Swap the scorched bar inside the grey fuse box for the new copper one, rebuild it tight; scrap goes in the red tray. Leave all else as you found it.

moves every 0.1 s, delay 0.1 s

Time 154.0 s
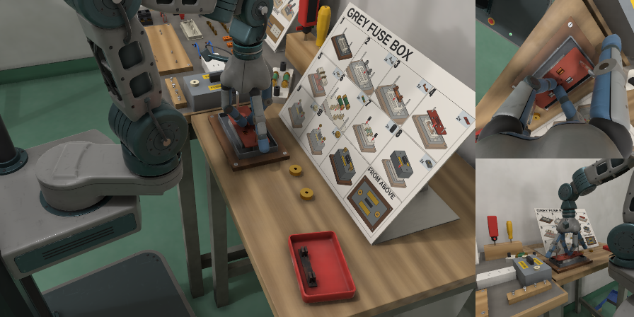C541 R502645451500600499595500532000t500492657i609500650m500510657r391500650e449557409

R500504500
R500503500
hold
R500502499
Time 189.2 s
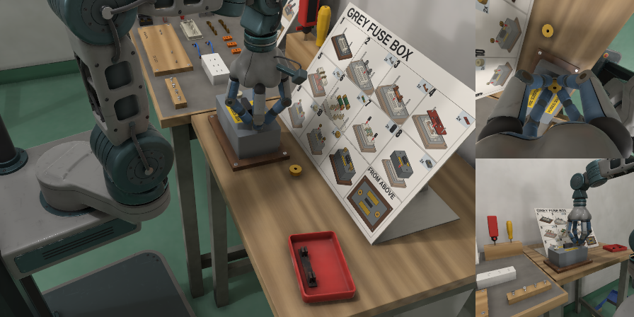C541 R508633436500600500400500501019t500481656i519500656m500519656r481500657e449556395

R500501499500518500500i484499492r517499491
R500501500500534500500i484499492r517499491
R500501500500549500500i485499492r517499491
R500501500500558500500i485499492r517499491
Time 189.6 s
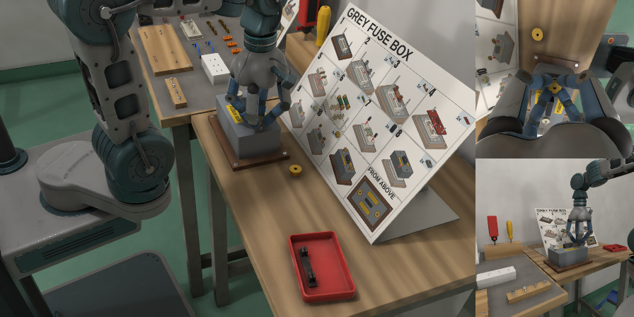C541 R507633436500600501410500545019t500481656i519500656m500519656r481500657e449556395

R500501500500560500500i485499492r517499491
R500501500500560500500i485499492r517499491
R500500500500560501500i485499493r517499491
R500500500500560501500i485499492r517499491
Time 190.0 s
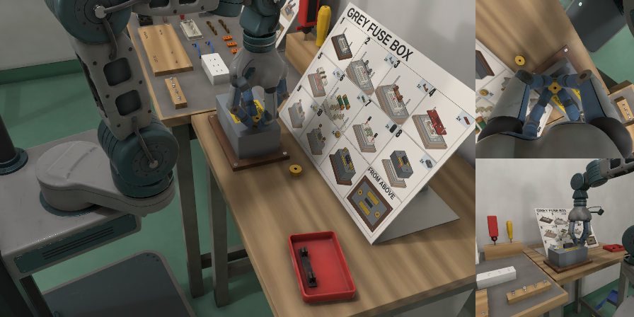C541 R507633436501600501466500594019t500481656i519500656m500519656r481500657e447557397

R501501500500560501500i485499492r517499491
R501501500500560500500i484499492r517499491
R501501500500560500500i484499492r517499491
R500501500500560500500i484499492r517499491e497501507
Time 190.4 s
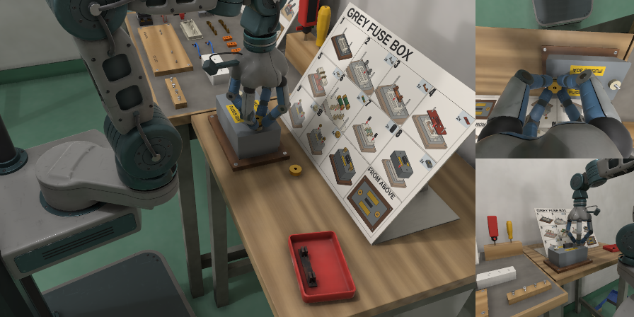C541 R507633436500600500550500586019t500481656i519500656m500519656r481500656e446557400

R501501500500560500500i484499492r517499491
R501501499500560500500i484499492r517499491
R501501500500560500500i484498492r517499491
R501500499500560500500i484498492r517498491
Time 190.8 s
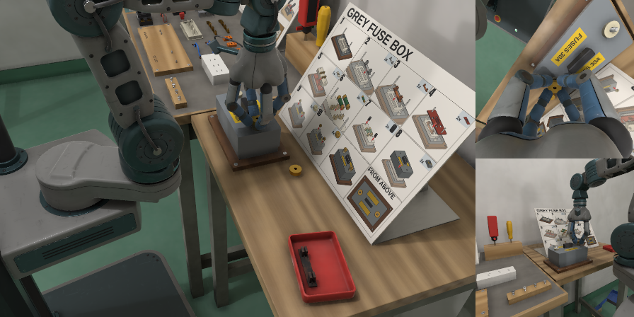C541 R508633436500600500600500506019t500481656i519500656m500519656r481500656e443558405

R501501499500560500500i484498492r517498491
R500501500500560500500i484498492r517498491
R500500500500560500500i484498492r517498491
R500501499500560500500i484498492r517498491e495501513
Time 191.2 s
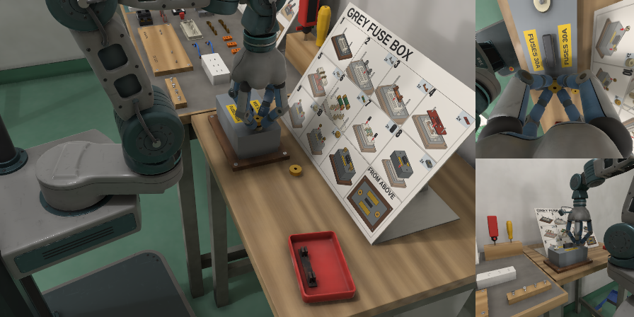C541 R508633436500600500569500427019t500481656i519500656m500519656r481500657e440558411

R500501500500560500500i484498492r517498491
R500500500500560500500i484498492r517498491
R500501500500560500500i484498492r517498491
R500501500500559500500i484498492r517498491
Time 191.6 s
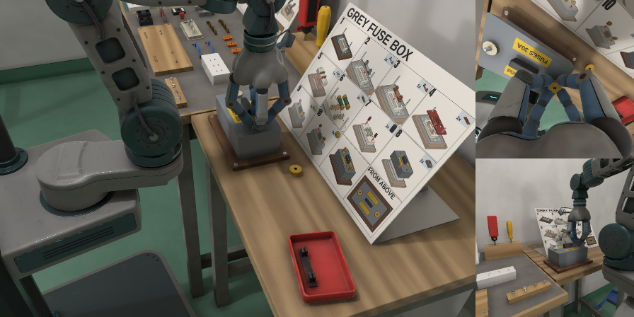C541 R508633436500600500488500401019t500481656i519500656m500519656r481500656e438559418

R500500500500559500500i484498492r517498491e496500516
R500500500500545500500i484498492r517498491
R500500500500521500500i484498492r517498491
R500500500499505500500i484498492r517498491
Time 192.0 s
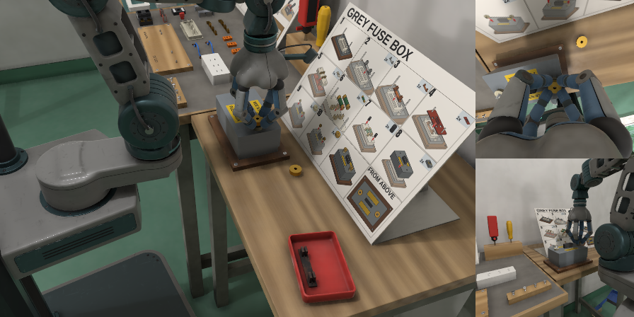C541 R508633436500600501433501426019t500481656i519500656m500519656r481500657e437559423

Ri484498492r517498491
Ri484498492r517498491
R500500500500499500500t500506497i489499495m500490496r512499494
R500498500500496500500t500502500i497500499m500497499r504500499
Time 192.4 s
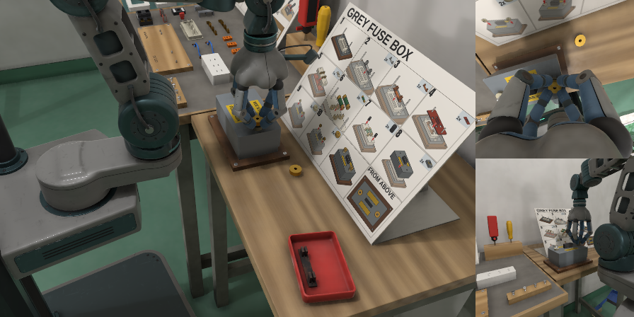C541 R508633436500600500433500426019t500481656i519500656m500519656r481500657e437559423

R500496499500488500500t500499500i501500500m500501500r499500500
R500494499500469500500t500497500i503500500m500503500r497500500
R500494500500451500500
R500497500500443500500
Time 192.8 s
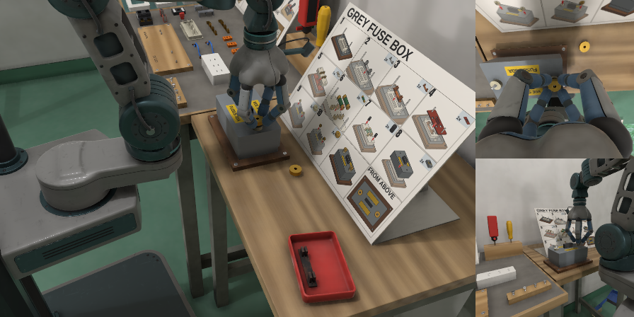C541 R508631436500600500469500405024t500478657i521500657m500522657r478500657e438559420

R500499500500441500500t500499500i501500500r499500500e505500480
R500500500501441500500t500498500i502500500m500501500r498500500
R500500499501442501500t500498501m500501501
R500500500500442500500m500502501
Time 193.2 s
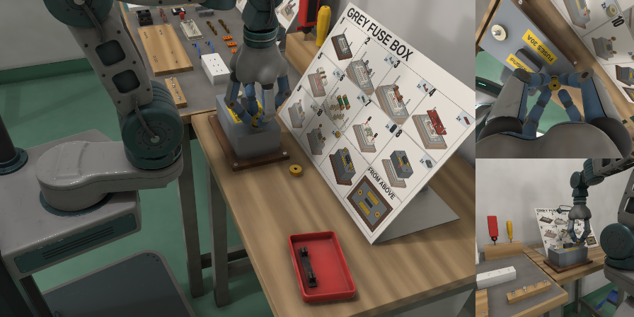C541 R508631436500600500551500414027t500477657i523500657m500523657r477500657e440559412

R500500500500442500500i501500501
R500500500500442500500
R500500500500442500500r499500501
R500500500500441500500
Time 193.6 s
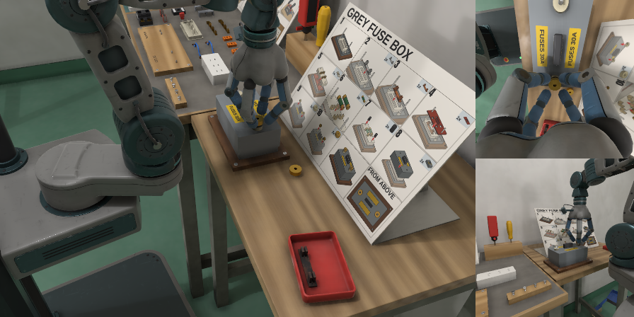C541 R508631436500600500598500482029t500476658i524500658m500524657r476500657e442558407

R500500500500441500500
R501501500500442500500e508498486
R500500500500442500500
R500500500500442500500
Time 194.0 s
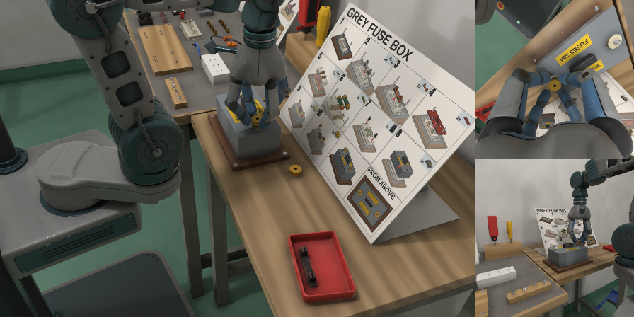C541 R508631436500600500578500562029t500476658i524500658m500524657r475500658e445557401

R500500500500442500500
R500500500500442500500
R500500500500441500500
R500500500500441500500
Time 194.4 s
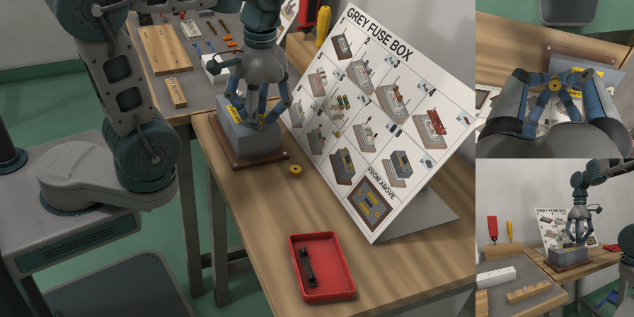C541 R508631436500600500505500600029t500476658i524500658m500524657r475500658e447557398

R500500500500442500500
R500501500500442500500
R500503500500442500500
R500504500500442500500
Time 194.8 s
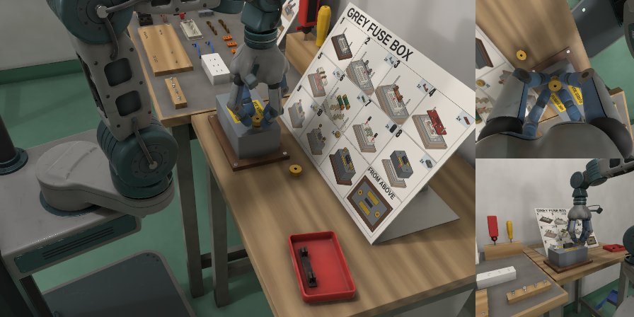C541 R507632436500600500436500576029t500476658i524500658m500524657r475500658e448557397

R500504500500447499500
R500503501500467499500
hold
hold
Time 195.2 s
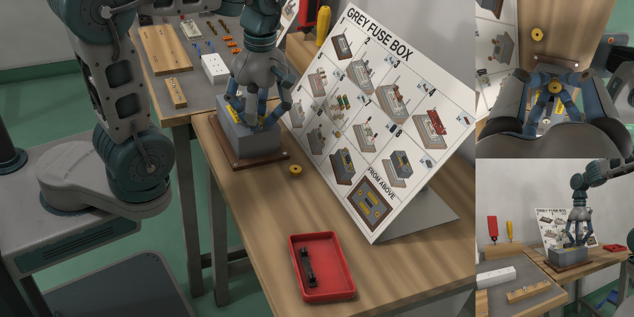C541 R508633436500600500403500526029t500476658i524500658m500524657r475500658e449556395

hold
R500500499t500502500i498500500m500498500r503500500
R500500499500503500500t500504498i494500497m500494498r507500497
R500500499500512500500t500504500i496500500m500496500r505500500
R500500500500523500500t500504499i494500498m500494498r506500498
